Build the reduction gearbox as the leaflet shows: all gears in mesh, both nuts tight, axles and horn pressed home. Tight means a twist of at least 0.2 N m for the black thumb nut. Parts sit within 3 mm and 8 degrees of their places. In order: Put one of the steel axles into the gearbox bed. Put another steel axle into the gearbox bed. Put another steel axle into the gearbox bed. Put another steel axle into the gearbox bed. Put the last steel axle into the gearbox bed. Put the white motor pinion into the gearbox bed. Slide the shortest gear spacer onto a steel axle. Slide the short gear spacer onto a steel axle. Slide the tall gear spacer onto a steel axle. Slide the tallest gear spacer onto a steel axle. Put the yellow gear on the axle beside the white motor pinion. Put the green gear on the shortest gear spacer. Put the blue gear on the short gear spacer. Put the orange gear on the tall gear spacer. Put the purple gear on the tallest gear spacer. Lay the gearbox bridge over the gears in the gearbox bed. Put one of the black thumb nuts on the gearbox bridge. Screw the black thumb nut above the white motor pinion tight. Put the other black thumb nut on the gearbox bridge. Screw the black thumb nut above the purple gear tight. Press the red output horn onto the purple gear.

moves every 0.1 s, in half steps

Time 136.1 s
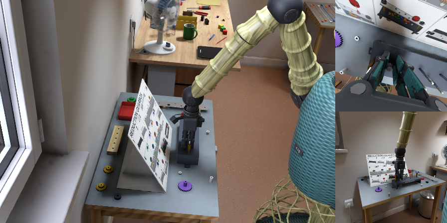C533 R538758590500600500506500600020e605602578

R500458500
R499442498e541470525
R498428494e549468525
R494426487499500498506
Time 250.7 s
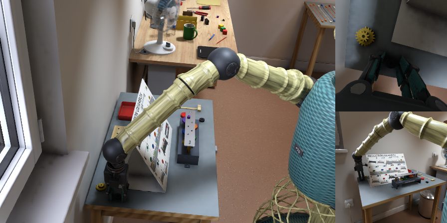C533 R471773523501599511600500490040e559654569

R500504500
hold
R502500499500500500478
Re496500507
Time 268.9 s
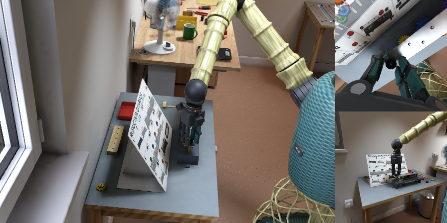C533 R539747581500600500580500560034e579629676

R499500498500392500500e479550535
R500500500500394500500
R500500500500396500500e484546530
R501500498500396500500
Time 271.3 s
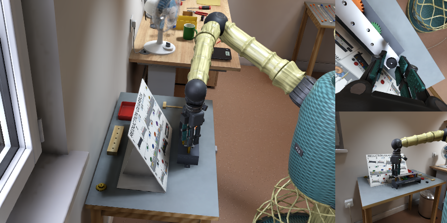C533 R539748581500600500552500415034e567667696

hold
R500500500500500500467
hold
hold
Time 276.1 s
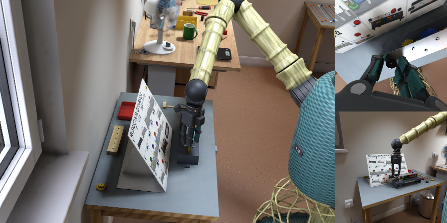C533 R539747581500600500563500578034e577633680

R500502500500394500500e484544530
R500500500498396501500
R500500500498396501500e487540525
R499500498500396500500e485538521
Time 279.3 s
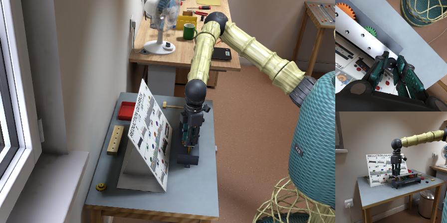C533 R539748581500600500525500403022e568666695

R500500500500602500500e503488497
R500500500500604500500
R500500500500604500500e506478492
R499500498500604500500
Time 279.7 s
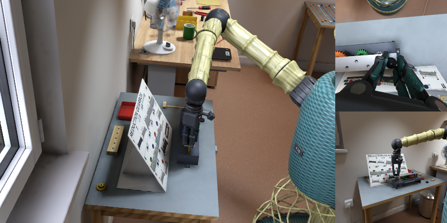C533 R539748581500600500449500414022e569662694

R499500498500604500500e506476492
R499500498500604500500e504480493
R500500500499602498500
R500500500499602498500e507476489
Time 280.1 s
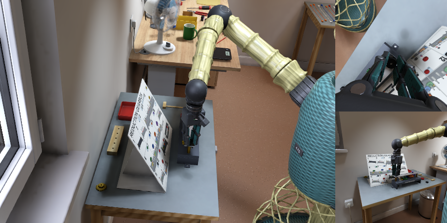C533 R539748581500600499403500476022e570656693

R499500498502604499500e505476488
R499498498502604499500
R499498498501604498500e506470486
R499498498499604498500
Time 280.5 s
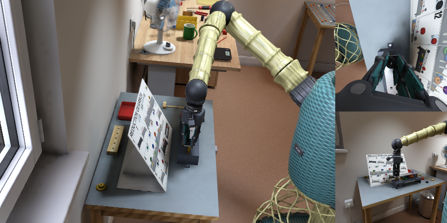C533 R539748581500600500415500552022e572651690

R499498498500604500500e509470487
R499500498500604500500
R499498498500604500500e511468482
R499500498499604498500
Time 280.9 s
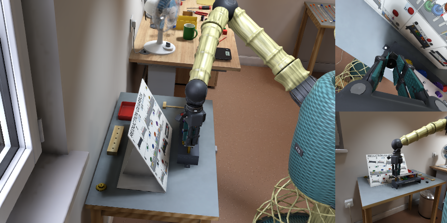C533 R539748581500600500468500595022e574644687

R499500498499602498500e512464478
R499500498502604499500e511462476
R499500498502606499500
R499500498500608500500e515454468
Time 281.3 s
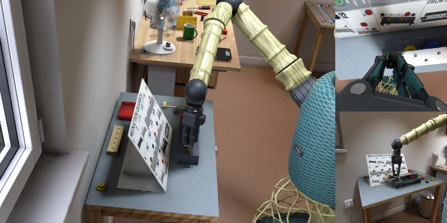C533 R539748581500600500555500584022e577635681

R499500498502608499500e517454466
R499500498502606499500e520452461
R499500498502600499500
R499500498500582500500e518458461
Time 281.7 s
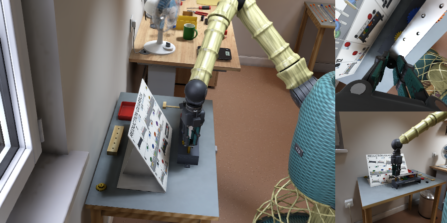C533 R539748581500600500596500528022e581625673

R499500498500546500500
hold
hold
R499500498500500500511
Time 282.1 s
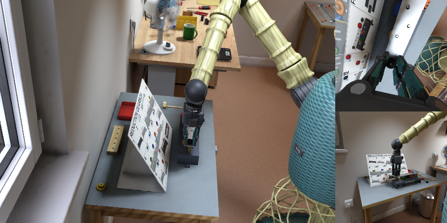C533 R539748581500600500600500498022e582622670

hold
hold
hold
R502498499500498500500
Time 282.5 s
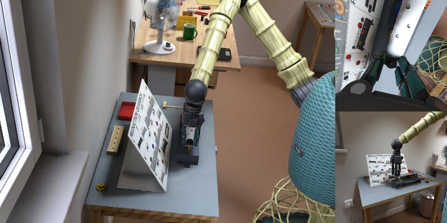C533 R539748581500600500600500498034e582622670

R502498499500470500500e492516515
R500500500500434500500e483536532
R499502502500410500500e479546540
R500500500500396500500e479550540
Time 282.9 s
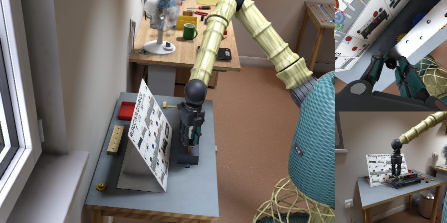C533 R539748581500600500587500549034e579628676

R501498498501392502500e480550537
R499500498501392502500
R500500500500392500500e484544530
R500500500500394500500
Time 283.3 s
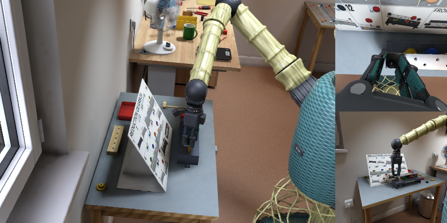C533 R539747581500600500522500597034e576638683

R500500500500396500500e487540525
R501500498500398500500
R500500500500398500500e489536520
R500500500500396500500
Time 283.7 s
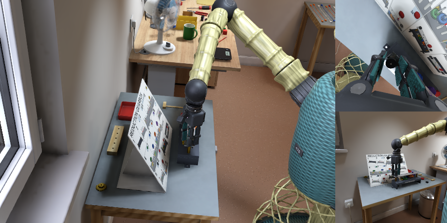C533 R539747581500600500446500584034e573646688

R500500500500396500500e490534516
R499500498500396500500
R502500499500398500500e489532514
R502500499500398500500
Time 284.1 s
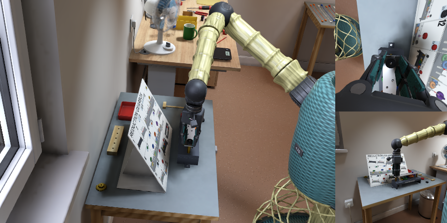C533 R539747581500600500402500521034e571653691

R500502500498396501500e493528512
R499500498498396501500
R500498500500396500500e492528509
R500498500501396502500
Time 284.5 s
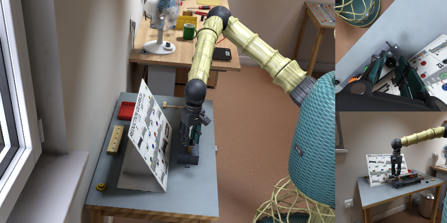C533 R539747581500600500417500445034e569659693

R500502500501398502500e494524508
R501500498500396500500
R502500499500396500500e493524506
R500498500500396500500
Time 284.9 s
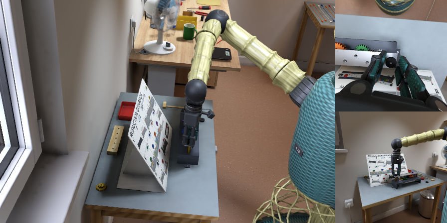C533 R539747581500600500481500402034e568664695

R500500500500398500500e495520506
R499500498500402500500
R500500500500408500500e495518506
R500500500498440501500
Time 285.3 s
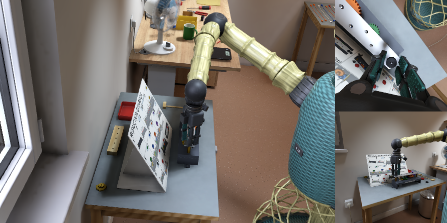C533 R539747581500600500545500410034e567667696

R500500500500478500500
R502500499500496500500
R501500498500500500467
hold
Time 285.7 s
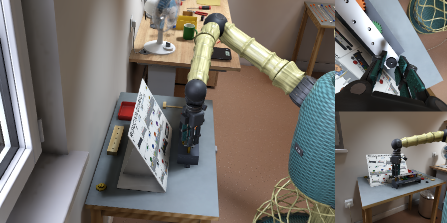C533 R539748581500600500553500415024e567668696

hold
hold
R500500500500502500500
R500500500500532500500
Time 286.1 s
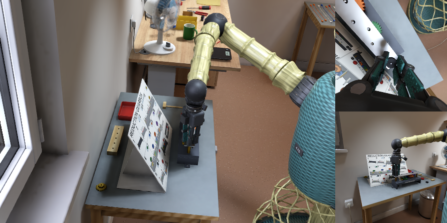C533 R539748581500600500553500415022e567668696

R500500500500570500500e504490499
R500500500500592500500
R500500500500600500500e505482494
R500500500500602500500
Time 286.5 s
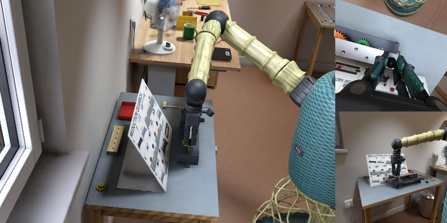C533 R539748581500600500482500402022e568665695

R500500500500602500500e505482494
R500500500500604500500
R499500498499604498500e504482493
R499500498499604498500
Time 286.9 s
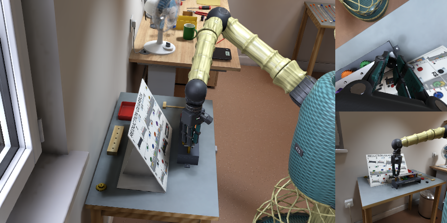C533 R539748581500600499417500444022e569660694

R499500498502604499500e505476490
R499500498502604499500
R499498498500604500500e505476490
R499498498500604500500
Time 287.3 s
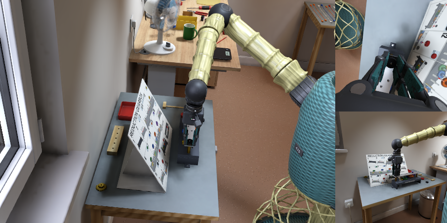C533 R539748581500600500402500520022e571655692

R499498498500602500500e507472488
R499498498500602500500
R499498498499604498500e509472487
R499498498499604498500
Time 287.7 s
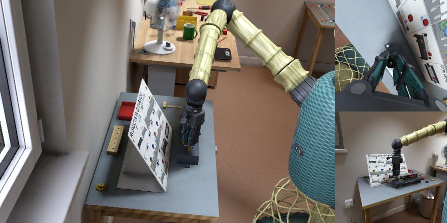C533 R539748581500600500445500583022e572648689

R499498498500604500500e509468483
R499498498500604500500
R499498498500604500500e513466479
R499500498502604499500
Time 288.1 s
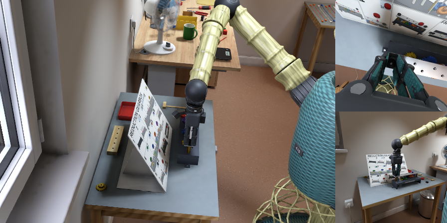C533 R539748581500600500521500598022e575641685

R499500498502604499500e513460473
R499500498502604499500
R499500498500606500500e515456468
R499500498500606500500
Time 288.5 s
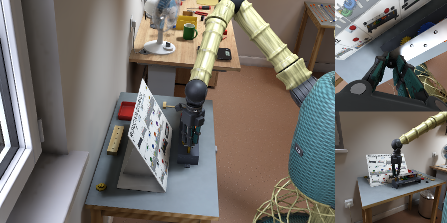C533 R539748581500600500585500552022e578632679

R499500498502602499500e518454463
R499500498502594499500
R500500500500560500500
R500500500500522500500
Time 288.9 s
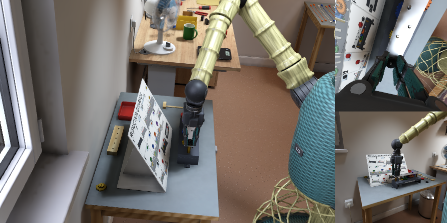C533 R539748581500600500600500499022e582623671

R500500500500504500500
hold
R499498498500500500511
Re497504503
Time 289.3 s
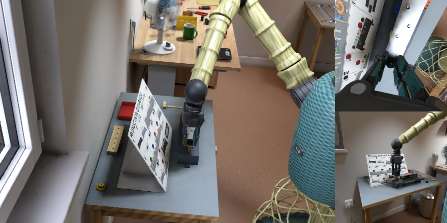C533 R539748581500600500600500499025e582622671

R500500500
hold
R502500499500498500500
R501500498500472500500
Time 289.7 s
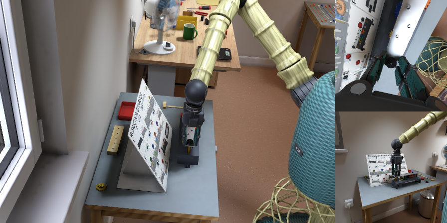C533 R539748581500600500600500502033e582623671

R500500500500436500500e485532527
R500500500500412500500e480546539
R500500500500398500500e479550540
R500500500500392500500
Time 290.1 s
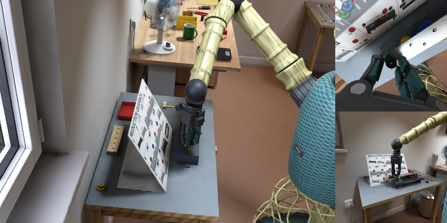C533 R539748581500600500582500557033e578632679

R500500500500392500500e483546532
R500500500500394500500
R500500500500396500500e485542525
R499498498498396501500
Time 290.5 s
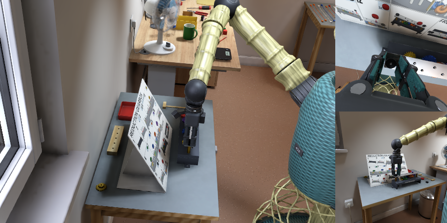C533 R539747581500600500504500600033e575641685

R501500498498396501500e488538522
R500500500501396502500
R500500500501396502500e490534516
R501500498500398500500
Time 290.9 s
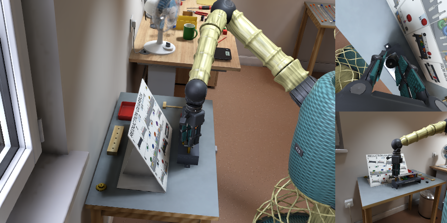C533 R539747581500600500439500579033e572649689

R500500500500398500500e489532514
R500500500500400500500
R502500499500408500500e493526511
R501500498500430500500
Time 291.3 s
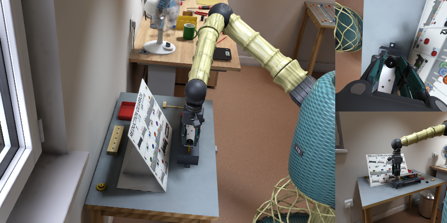C533 R539748581500600500400500510033e570655692

R500500500500466500500
hold
hold
R502500499500500500467
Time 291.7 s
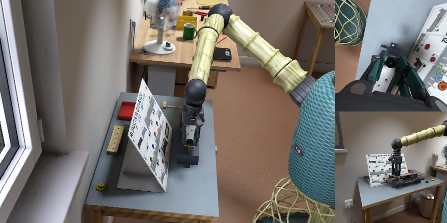C533 R539748581500600500400500501033e570656692

hold
hold
hold
R499500498500514500500
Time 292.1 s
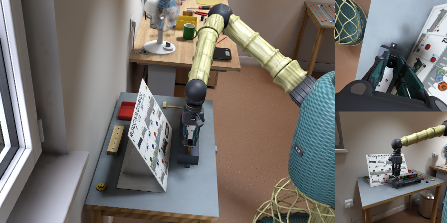C533 R539748581500600500400500502022e570656692

R499500498500542500500e501494498
R499500498500548500500
R499500498500528500500
hold
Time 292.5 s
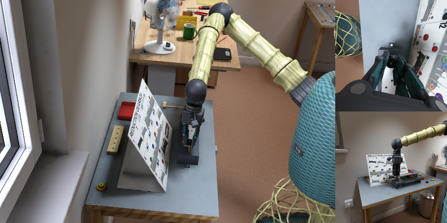C533 R539748581500600500404500527022e571654692

hold
R499500498500528500500
R499500498500558500500e504484493
R499500498500568500500
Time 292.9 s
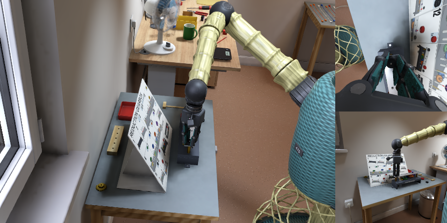C533 R539748581500600500412500547022e571652691

R499500498500568500500e506482492
R499500498500568500500
R499500498500564500500e505480490
R499500498500540500500
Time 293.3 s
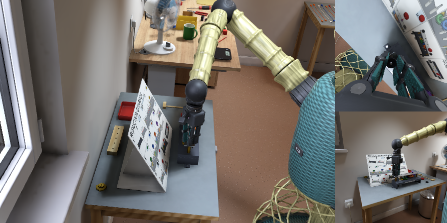C533 R539748581500600500449500586022e573648689

R499500498500514500500
hold
hold
R499500498500530500500e501494496
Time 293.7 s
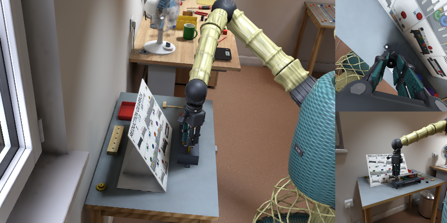C533 R539748581500600500451500587022e573647689

R499500498500554500500
R499500498500538500500
hold
hold
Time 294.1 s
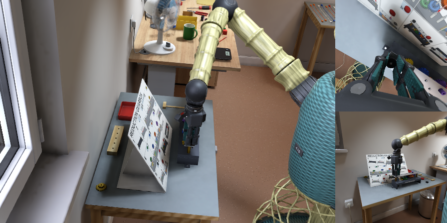C533 R539748581500600500475500597022e573645687

R499500498500530500500e501494496
R499500498500554500500
R499500498500538500500
hold
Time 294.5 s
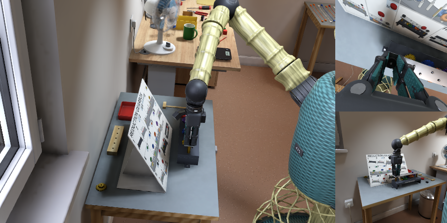C533 R539748581499600500500500600022e574642686

R499500498499502498500
hold
R499500498500500500500
R499500498500504500500
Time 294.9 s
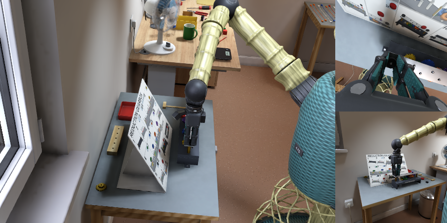C533 R539748581500600500502500600022e574642686

R499500498500528500500e503494497
R499500498500554500500
R499500498500566500500e509476487
R499500498500568500500
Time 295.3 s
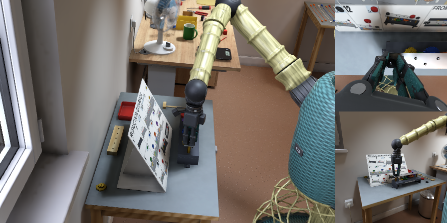C533 R539748581500600500541500591022e575639684

R499500498500568500500e507474483
R499500498500564500500
R499500498500540500500
hold
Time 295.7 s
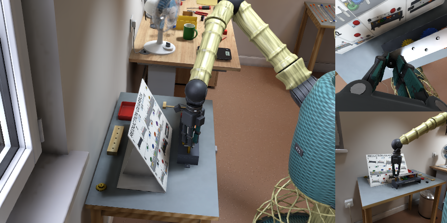C533 R539748581500600500571500570022e577634680

hold
R499500498502528499500e502492493
R499500498502558499500
R499500498500568500500e512472478
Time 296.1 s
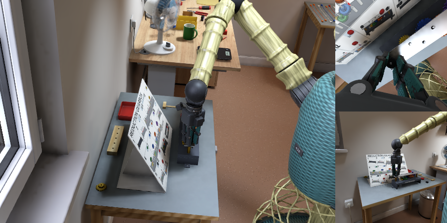C533 R539748581500600500588500547022e578631678

R499500498500568500500
R499500498500568500500e513468473
R499500498500562500500
R499500498500538500500
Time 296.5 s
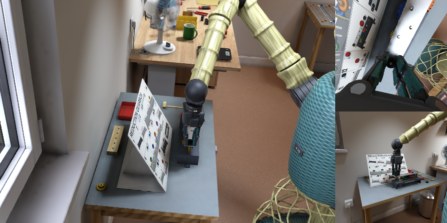C533 R539748581500600500600500501022e581624673

R499500498500514500500
hold
hold
R499500498500498500511
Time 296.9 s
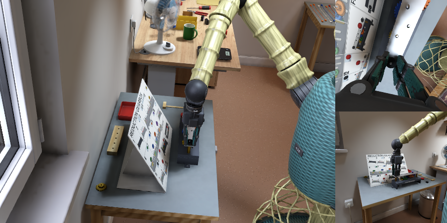C533 R539748581500600500600500498022e582623672

hold
hold
hold
R501498502500480500500e493514512
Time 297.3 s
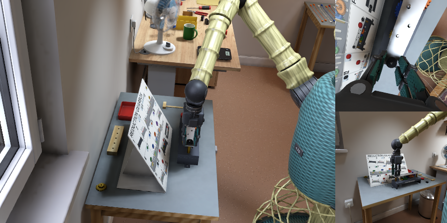C533 R539748581500600500600500501033e581623672

R500500500500448500500e485530527
R500500500500420500500e481542533
R500500500500400500500e482548537
R502500499500394500500e481548535
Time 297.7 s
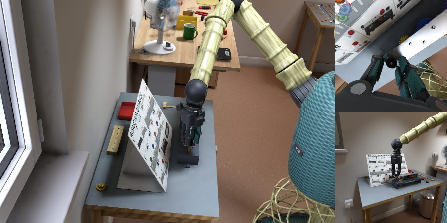C533 R539748581500600500579500561033e578631679

R500500500500394500500
R500500500500396500500e485542527
R501500498500398500500
R500500500500396500500e487540525
